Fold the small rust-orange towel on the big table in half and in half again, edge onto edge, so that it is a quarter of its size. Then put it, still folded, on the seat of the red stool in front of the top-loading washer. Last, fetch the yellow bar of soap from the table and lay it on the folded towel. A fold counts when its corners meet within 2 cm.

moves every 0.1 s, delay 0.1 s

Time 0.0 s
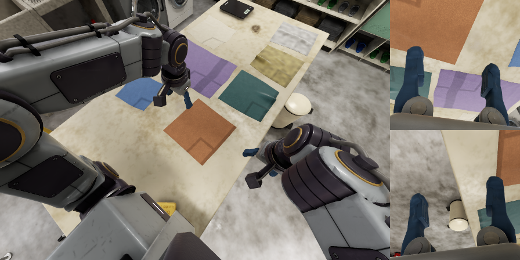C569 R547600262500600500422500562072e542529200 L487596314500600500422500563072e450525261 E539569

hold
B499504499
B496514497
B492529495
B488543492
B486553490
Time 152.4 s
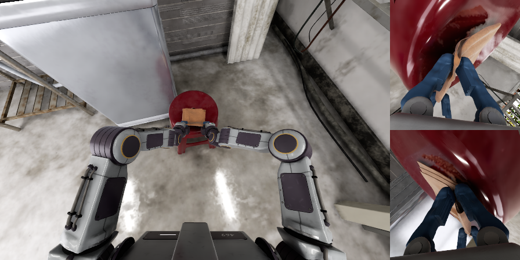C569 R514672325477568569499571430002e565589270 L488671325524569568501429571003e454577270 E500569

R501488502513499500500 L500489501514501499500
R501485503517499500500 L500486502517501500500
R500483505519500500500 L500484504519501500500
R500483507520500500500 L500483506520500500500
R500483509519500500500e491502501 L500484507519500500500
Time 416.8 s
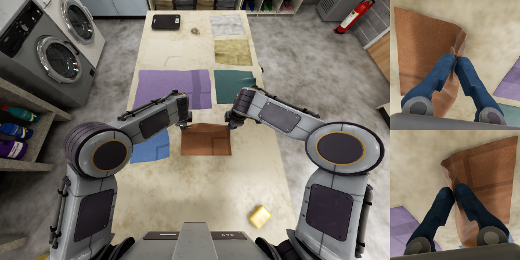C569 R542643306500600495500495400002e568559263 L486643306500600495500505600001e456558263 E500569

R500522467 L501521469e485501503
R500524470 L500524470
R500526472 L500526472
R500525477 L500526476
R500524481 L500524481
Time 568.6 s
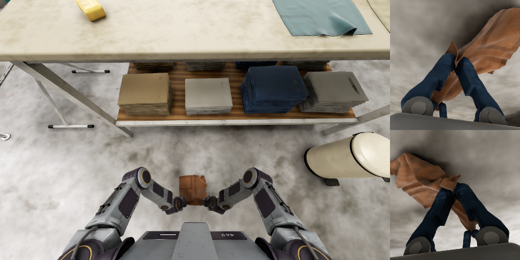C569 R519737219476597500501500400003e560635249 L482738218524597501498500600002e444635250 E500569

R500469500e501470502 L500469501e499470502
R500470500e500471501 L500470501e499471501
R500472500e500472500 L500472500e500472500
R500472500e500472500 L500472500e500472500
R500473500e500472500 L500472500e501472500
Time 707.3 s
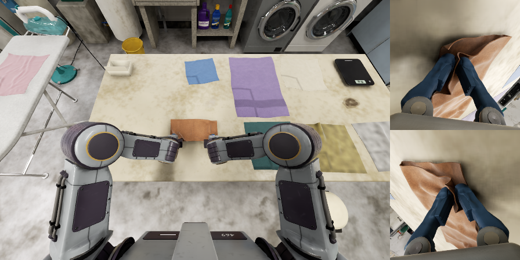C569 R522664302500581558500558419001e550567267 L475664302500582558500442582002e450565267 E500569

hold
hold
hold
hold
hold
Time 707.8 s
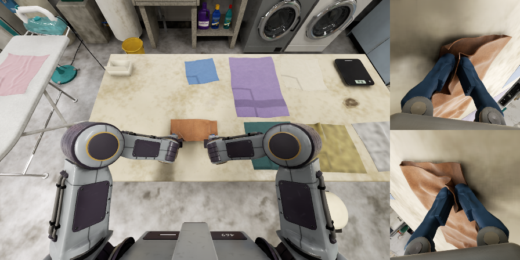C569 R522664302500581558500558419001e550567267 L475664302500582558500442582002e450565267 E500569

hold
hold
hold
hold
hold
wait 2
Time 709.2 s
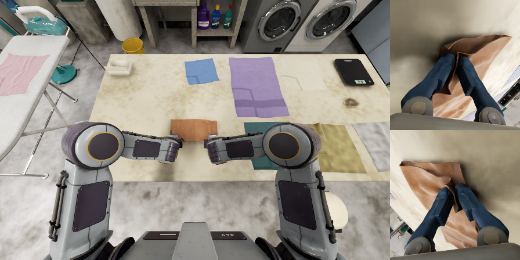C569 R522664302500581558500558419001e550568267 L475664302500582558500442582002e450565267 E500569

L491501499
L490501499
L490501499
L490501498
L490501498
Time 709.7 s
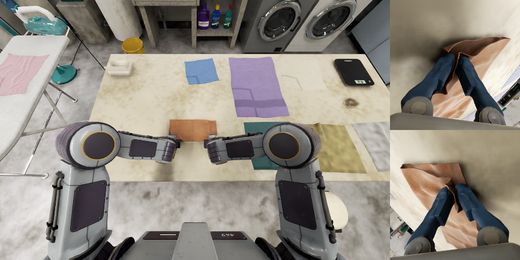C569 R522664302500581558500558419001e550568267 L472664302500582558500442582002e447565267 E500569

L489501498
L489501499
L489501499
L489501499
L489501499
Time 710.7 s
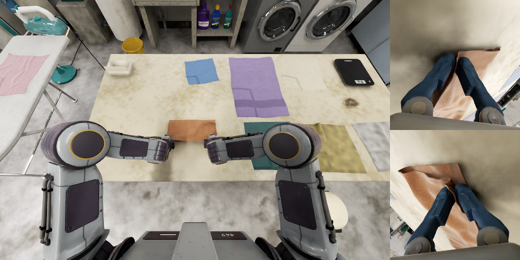C569 R522664302500581558500558419001e550568267 L466664301500582558500442582002e443564266 E500569

hold
R500497500 L498497500
R501493501501500500500 L499492501501500500500
R502487502503500500500 L500487503503500500500
R504483503504500500500 L502484504505500500500
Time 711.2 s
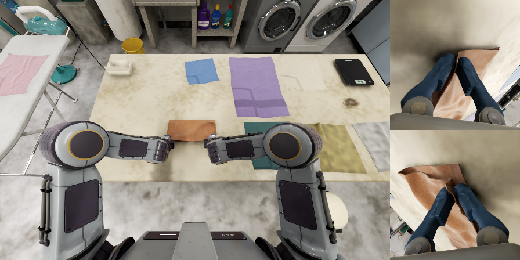C569 R522663302500581559500559419001e550566267 L466663301500581558500442581002e443562266 E500569

R506483503505501500500 L505484506506500500500
R508485503506501500500 L507485506507500501500
R509488504507500500500 L508488507507500500500
R509490504506500500500 L508490506506500500500
L505494504504500500500
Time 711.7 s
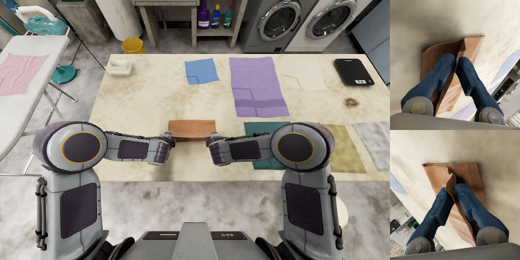C569 R524657304500576565500565424001e552562266 L468657303500576565500435576002e446559265 E500569

R503497501502500500500
hold
hold
hold
hold
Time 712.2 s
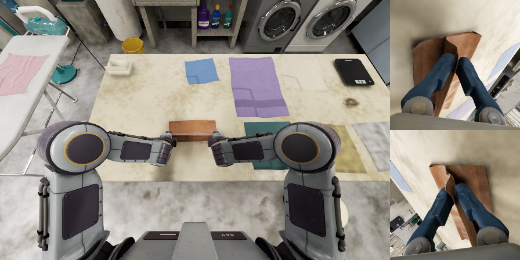C569 R526656304500575567500567425001e552562265 L469656304500575567500433575002e447559264 E500569

hold
hold
hold
hold
hold
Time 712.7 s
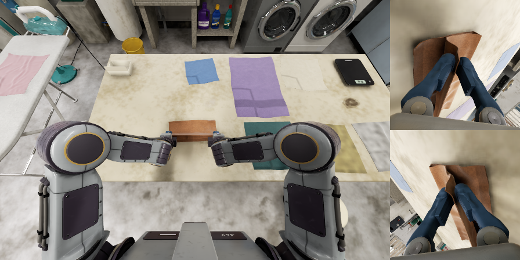C569 R526656304500575567500567425001e552562265 L469656304500575567500433575002e446559264 E500569

hold
hold
R500503501502499500500 L500503497502499500500
R499506501504498500500 L500506494504498500500
R499510501506497500500 L500509491506496500500
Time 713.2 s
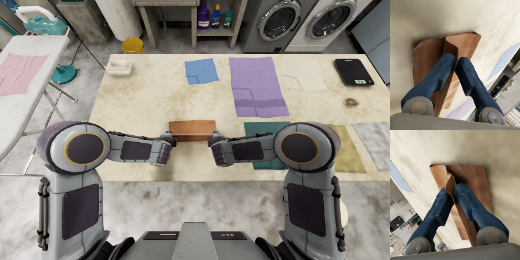C569 R526657304499574568500568427001e552563266 L469657303499574568499432574002e448560265 E500569

R499512500507496500500 L501511490507496500500
R499513499507497500500 L501512490507497500500
R499512499507498500500 L502512491507498501500
R499511498507499500500 L501511493507499501500
R499510498506499500500 L501510495506499500500
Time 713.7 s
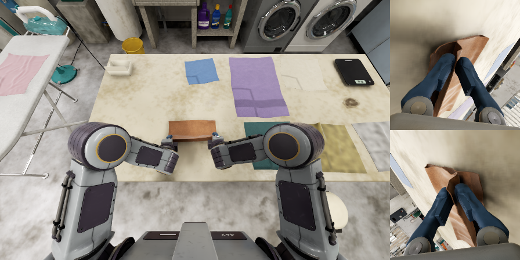C569 R525661304497567574503574433001e549569268 L469661300496568574497426568002e456568267 E500569

L500507497504500500500
hold
hold
hold
hold
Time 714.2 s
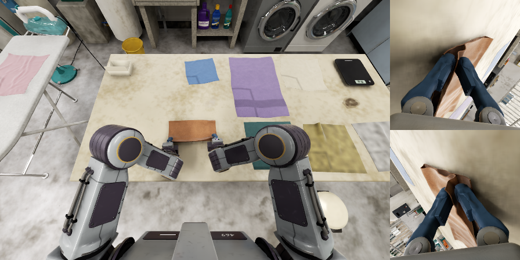C569 R525663304496564577504577436001e547571268 L469663299496564577497423564002e459571267 E500569

hold
hold
hold
hold
hold
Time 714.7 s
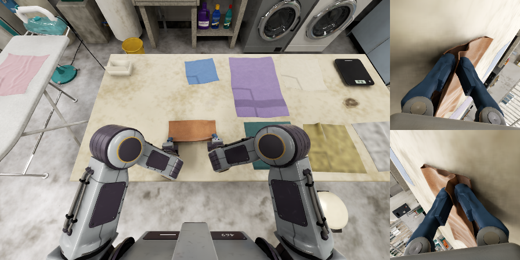C569 R525663304496564577504577436001e547571268 L469663299496564577497423564002e459571267 E500569

hold
hold
R500500500500500500515 L500500500500500500514
R500498500500500500513 L500498500500500500512
R500497500 L500496500e497499500
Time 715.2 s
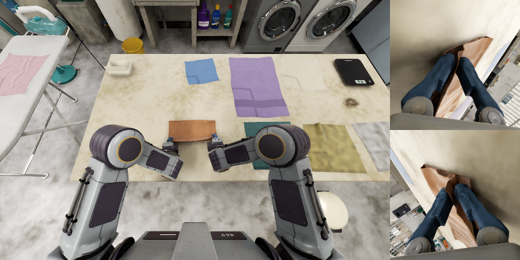C569 R525663304496564577504577436001e547571268 L469663299496564577497423564003e458571267 E500569

hold
R500498500
hold
hold
hold
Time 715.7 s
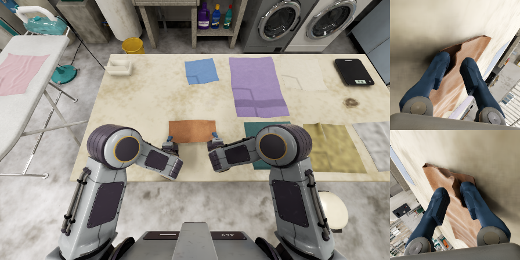C569 R525662304496564577504577436014e547570268 L469662299496564576497423564014e458570267 E500569

R500500494 L500499496
R500499488500500500503 L500498490500500500504
R500497480499500500500e497502500 L500497483
R501494476497500500515e501500500 L500494479497500500516
R502486478491501500500e511483496 L499487481492499500500
R502479484485501499517 L498479486485499500519
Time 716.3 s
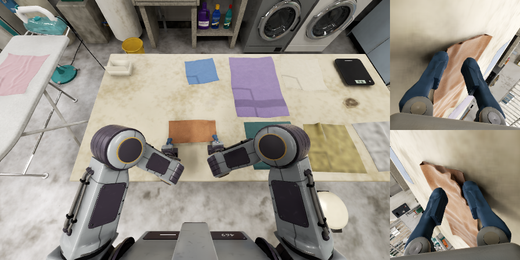C569 R525660296496567574503574433029e548569268 L469660293496567575497425566029e459569267 E500569

R502474492480501499500 L498475494480499499500
R501475499477500499513 L500475500477500499510
R500481508476499499500 L502481509475501498500
R500487517475499499507 L503487517475501498509
R500492523475499500500 L502492525475501497500
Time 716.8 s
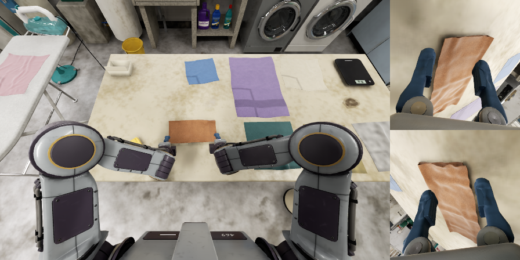C569 R526652296499586551504551414051e560557263 L469652293496586551496449586051e441554262 E500569

R500494526476500500506 L501494528475501497506
R501496525478499500500 L501496527477500497500
R501497523480500500504 L500497524479500498503
R501498520482500499500 L500497521483500499500
R501498516486500499500 L500498517486500499500
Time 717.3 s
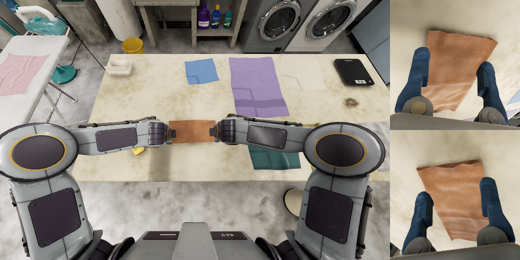C569 R526650305499597525505525403060e561558264 L469650303498597524495476597060e437556263 E500569

R500498510491500500500 L500498511491500499500
hold
hold
hold
R500500500500500500500
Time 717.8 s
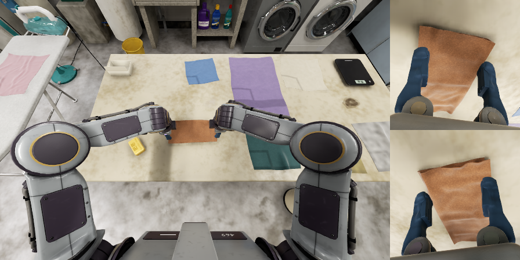C569 R526650309499599514505514401060e559560265 L469650306499599514495486599060e438558264 E500569

hold
hold
R496507502497500502476 L505507503498501497476
R491515505495500505500 L509515506495501494500
R486522507492500507500 L513523508492502492500
R484525508491500508500 L514525510491502491500
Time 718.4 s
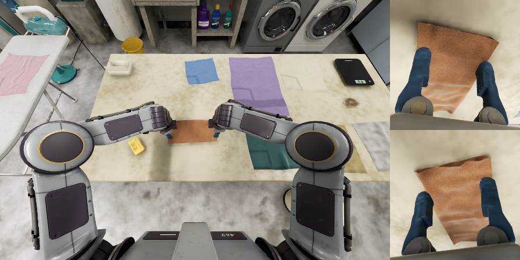C569 R523654310494600508504508400047e557564266 L472654308505600508495492600044e439562265 E500569

R485524507491500508500 L514524509492502491500
R487520506492500507500 L512520508494502492500
R492513504495500505500 L508513505496501494500
hold
hold
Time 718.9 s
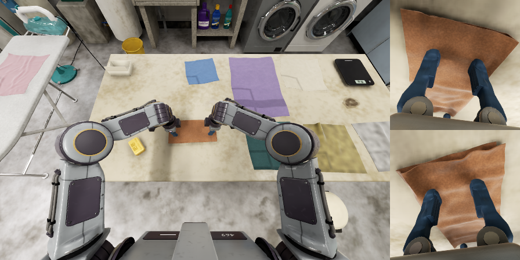C569 R520661312487599499504500400036e554573269 L475661311514599500497500600036e441570269 E500569

L500501500
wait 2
R499501500 L500501500
R499503500 L500503500
R499505501 L500505500
R500506501500501501500 L499506500
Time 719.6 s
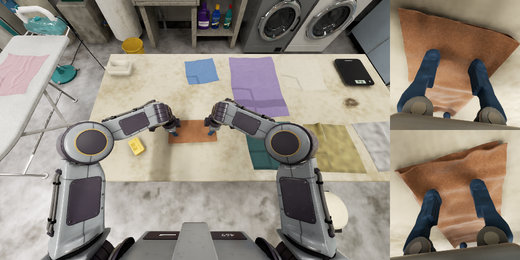C569 R519662312487599499504500400036e554573269 L475662311514599500497500600036e441571269 E500569

R500506500 L499506500
R500506500 L500506501
R500506500 L500506500
R500506500 L500506500
R500506500 L500506500
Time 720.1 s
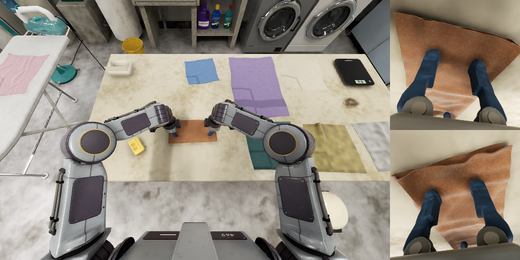C569 R519664312486599499503500400036e554575270 L475664311514599501497500600036e441573269 E500569

R500506500 L500506500
R500506500 L500506500e498506501
R500500500 L500500500
hold
hold
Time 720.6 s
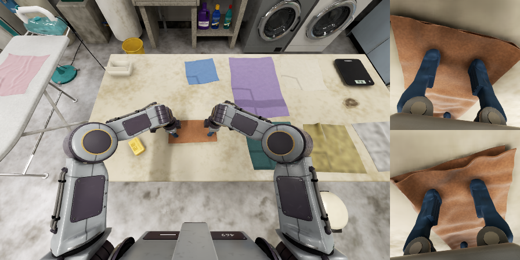C569 R519665312486599499503500400036e554576270 L475665311514599501497500600036e441574269 E500569

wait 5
R500501500 L500501500
hold
hold
R500502500 L500502500
hold
hold
R500501496500503500500 L500501501500503500500
R500501491500506500500 L500501502500507500500
R500501486500511500500 L500501504500511500500
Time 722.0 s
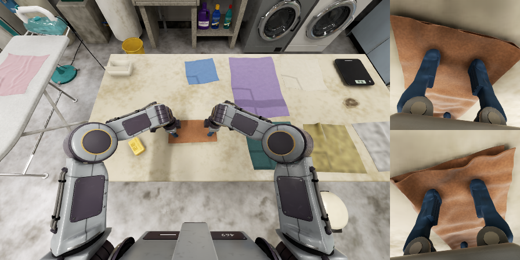C569 R519665312486599500500500400036e554575270 L475665311514599500499500600036e441574269 E500569

R499501482500514500500 L501502505500514501500
R498501480500516500500 L501502506500516501500
R498501479500517499500 L502501506500518500500
R497501479500517500500 L502501506500518500500
R496501479500517500500 L503502506500518500500
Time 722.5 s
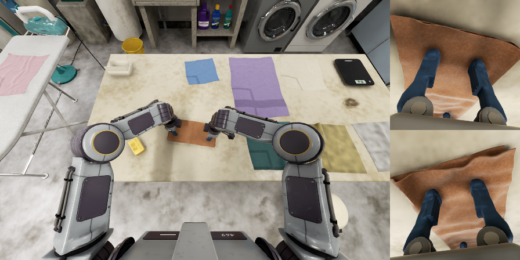C569 R519665304487599504479501402036e559573269 L476665314513599497521500598036e446575270 E500569

R496501480500518500500 L504502506500518500500
R495501480499518500500 L504501506500518500500
R494502480499518500500 L505501506500518500500
R493501480499518500500 L506501506501518500500
R493501480500518500500 L507502505501518500500
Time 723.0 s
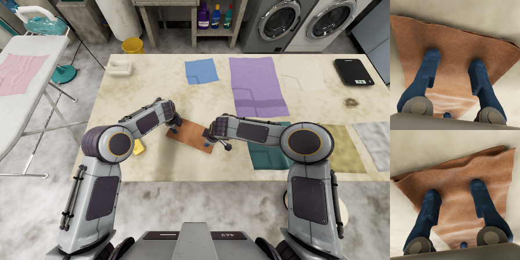C569 R517665297488599507455501411036e561572269 L477665316512599494545500589036e451577270 E500569

R493501481500518500500 L507502504500518500500
R492502481500518500500 L507501504500518500500
R492501482500517500500e499504501 L508501504500518500500
R491501482500517501500e498507502 L509501504500518500500
R490501482500518500500 L509501503500518500500
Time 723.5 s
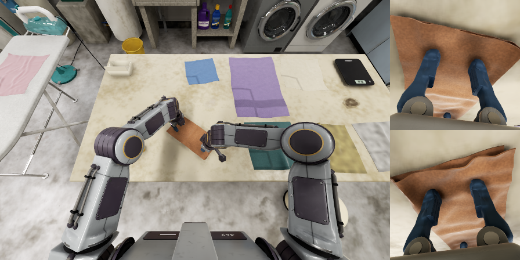C569 R513665289490599510434501424036e561573269 L480665318510599491566500575036e456580270 E500569

R490502483499518500500 L510501503500518500500
R489502484499518500500 L510501502500518500500
R488501484500518500500 L510502502500517500500
R488501484500518500500 L511501501500517500500
R487501485500518500500 L511501500500517500500
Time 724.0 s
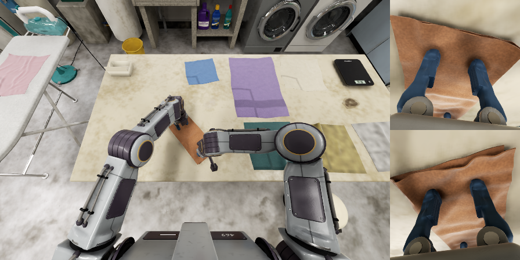C569 R509665283493599512417501444036e558575269 L484665319507599489582500557036e461584269 E500569

R488501485500517500500 L512502499500518500500
R487502486500517500500 L512501499500518499500
R487501487500518500500 L512501499500518499500
R486501488500518501500 L513501498500518500500
R486501488500518500500 L513501497500518500500
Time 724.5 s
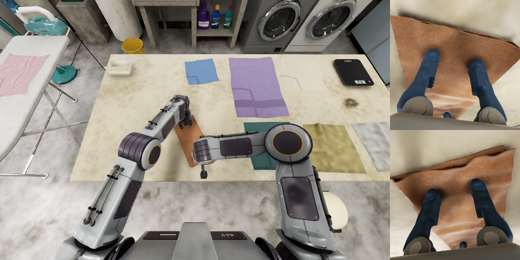C569 R504665278496599513406501466036e552576270 L489665319505599487594500534036e465588268 E500569

R486501489499518500500 L513502496500518500500
R486501490499518500500 L513502496500517500500
R487502491500517500500 L512501496500516500500
R488501491500515500500 L512501495500516500500
R489501493500513500500 L510501495500514500500
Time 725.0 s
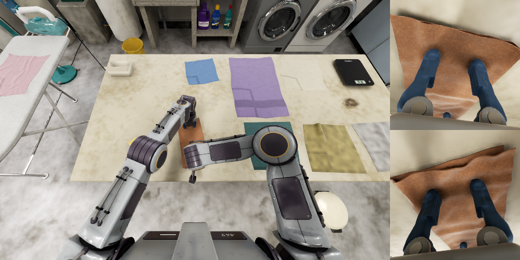C569 R499665274499599514401501489036e545578269 L494665318501599486599500510036e469591266 E500569

R490501494500511500500 L508501496500511500500
R493501496500508500500 L506501497500507500500
hold
hold
hold
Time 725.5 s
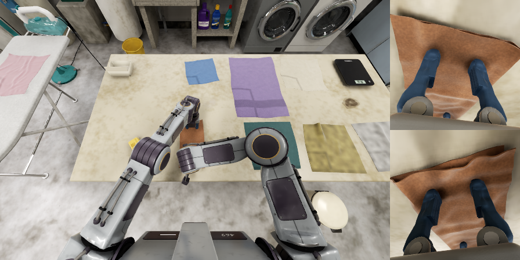C569 R496665273501599514400501500036e542578269 L496665317500599486600500500036e470592266 E500569

hold
Re496494498
Re490481494
Re483470489
Re478465485
R500501499e475465481
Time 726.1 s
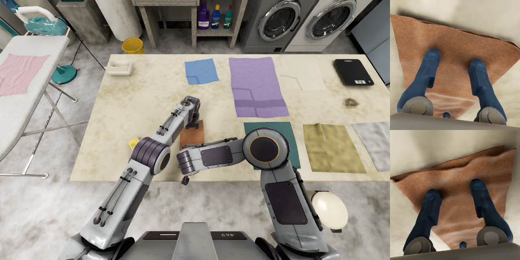C569 R496665273501599514400501500036e537571266 L496665317500599486600500500036e470592266 E500569

Re476471481
hold
hold
hold
hold
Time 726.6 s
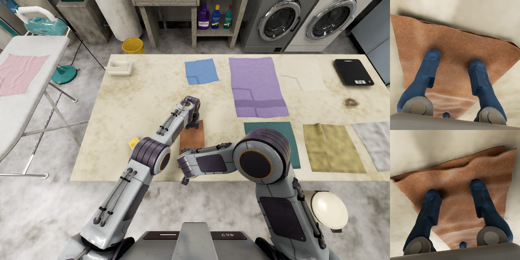C569 R496665273501599514400501500036e531563261 L496665317500599486600500500036e470592266 E500569

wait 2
B499500500
B497500500
B495500500
B494500500
B493500500
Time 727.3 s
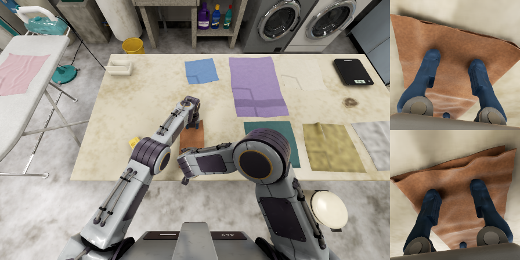C569 R496665273501599514400501500036e531563261 L496665317500599486600500500036e470592266 E500569

B491500500
B490500500
B490500500
B490500500
B489500500
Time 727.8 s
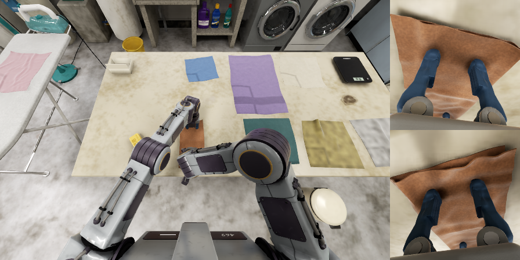C569 R496665273501599514400501500036e531563261 L496665317500599486600500500036e470592266 E500569

B489500500
B489500500
B490500500
B491500500
B492500500
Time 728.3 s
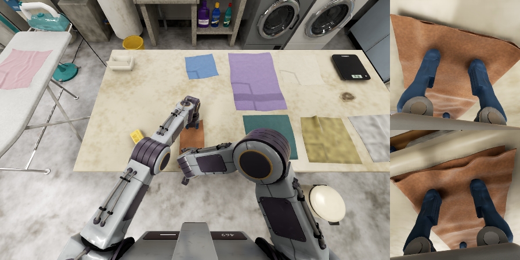C569 R496665273501599514400501500036e531563261 L496665317500599486600500500036e470592266 E500569

B492500500
B493500500
B495500500
B497500500
hold
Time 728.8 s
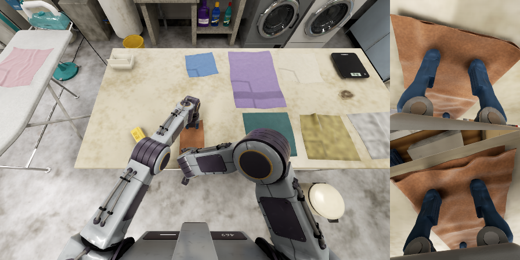C569 R496665273501599514400501500036e531563261 L496665317500599486600500500036e470592266 E500569

B499500500
B497500500
B494500500
B492500500
B491500500
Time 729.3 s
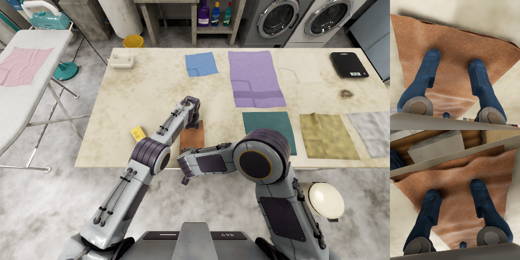C569 R496665273501599514400501500036e531563262 L496665317500599486600500500036e470592266 E500569

B491500500
B492500500
B495500500
B497500500
hold
